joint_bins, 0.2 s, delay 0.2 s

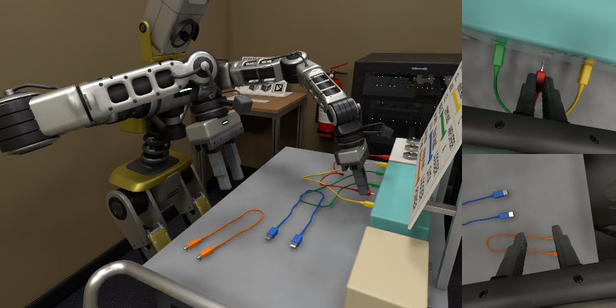R joints 103 67 -85 122 89 -91 55, 414 -262 1028, 29 0 -96, 0 -100 0, 36. L joints 99 12 -115 66 91 -61 57, 610 69 899, 35 0 -94, 1 -100 0, 11. Torso joints 381. Base. Camera 701 -727 1292, -49 79 -37, 86 51 -3

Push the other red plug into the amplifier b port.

128 128 128 128 128 128 128 84 127 127 129 126 128 128 126 0 128 128 128 128
